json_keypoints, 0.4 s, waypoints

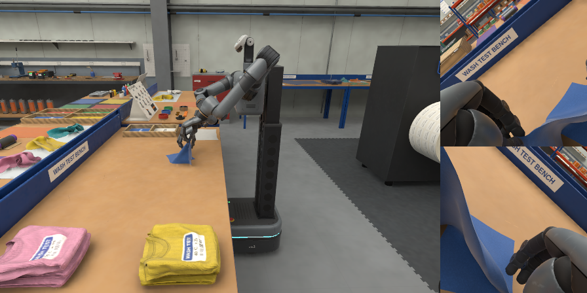R 432 240 45, 4 0 -100, 99 16 3, 37, tips 17 20 123, 26 73 125, 6 73 125, -15 74 121. L 404 408 148, 7 0 -100, -100 0 -7, 0, tips 17 -45 120, 24 -57 124, 6 -55 123, -13 -52 121. Base. Camera 299 1761 606, -4 -94 -35, -100 4 1
{"right": {"points": [427.6, 240.8, 164.8, 403.8, 235.9, 43.9, 459.9, 244.8, 45.8], "thumb": [16.6, 20.0, 123.3], "index": [25.9, 73.4, 124.6], "middle": [5.6, 73.2, 124.5], "ring": [-15.0, 74.2, 121.2]}, "left": {"points": [396.2, 407.5, 267.7, 394.5, 407.9, 147.3, 414.4, 408.0, 148.7], "thumb": [17.2, -45.0, 120.5], "index": [24.4, -57.5, 124.2], "middle": [5.6, -55.0, 122.8], "ring": [-13.0, -52.1, 120.8]}, "base": [0.0, 0.0, 0.000]}

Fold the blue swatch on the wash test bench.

{"right": {"points": [426.7, 243.2, 142.9, 402.9, 238.5, 22.0, 459.0, 247.1, 24.0], "thumb": [16.7, 19.8, 123.4], "index": [25.4, 72.8, 124.5], "middle": [5.6, 72.5, 124.5], "ring": [-14.9, 74.3, 121.2]}, "left": {"points": [396.1, 407.6, 267.7, 394.5, 408.0, 147.3, 414.4, 408.0, 148.7], "thumb": [21.3, -67.6, 108.3], "index": [23.5, -39.8, 116.7], "middle": [5.6, -49.6, 120.4], "ring": [-13.2, -52.4, 120.8]}}
